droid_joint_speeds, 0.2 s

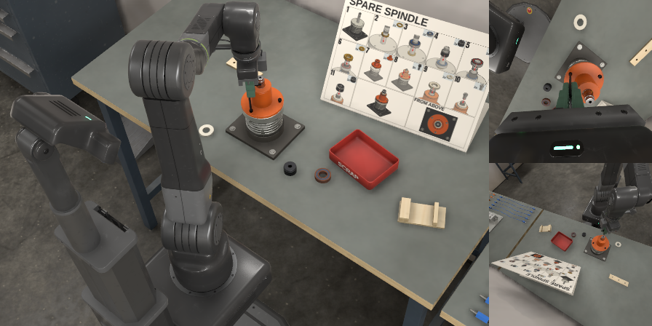R joints -29 13 94 0 73 79, 421 124 193, 0 0 -100, 77 64 0, 4. Torso joints 421. Base. Camera -405 -671 1349, 43 45 -78, 64 -77 -9

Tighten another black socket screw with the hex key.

[0.01, -0.03, 0.04, 0.00, -0.03, 1.33, 1.00, 0.000, 0.000, 0.000, 0.00]
